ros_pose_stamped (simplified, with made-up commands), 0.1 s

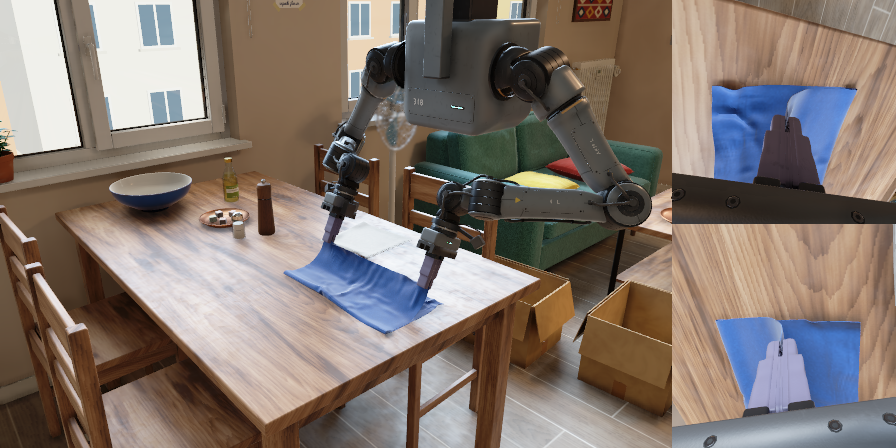R 324 -176 71, 44 0 -90, -90 -1 -44, 2. L 317 183 70, 44 0 -90, 90 2 44, 2. Base. Camera 1178 957 658, -57 -74 -36, -79 62 -2
right_pose: {position: {x: 0.3237, y: -0.1764, z: 0.0707}, orientation: {x: -0.692, y: 0.684, z: -0.163, w: 0.160}}
right_gripper: {position: 0.0017}
left_pose: {position: {x: 0.3173, y: 0.1833, z: 0.0696}, orientation: {x: 0.683, y: 0.695, z: 0.156, w: 0.162}}
left_gripper: {position: 0.0017}
base: {forward: 0.0000, left: 0.0000, turn_left: 0.000}

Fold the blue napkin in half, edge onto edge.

right_pose: {position: {x: 0.3221, y: -0.1760, z: 0.0700}, orientation: {x: -0.692, y: 0.685, z: -0.161, w: 0.159}}
right_gripper: {position: 0.0000}
left_pose: {position: {x: 0.3160, y: 0.1833, z: 0.0698}, orientation: {x: 0.683, y: 0.695, z: 0.157, w: 0.162}}
left_gripper: {position: 0.0003}
base: {forward: -0.0001, left: -0.0001, turn_left: 0.000}
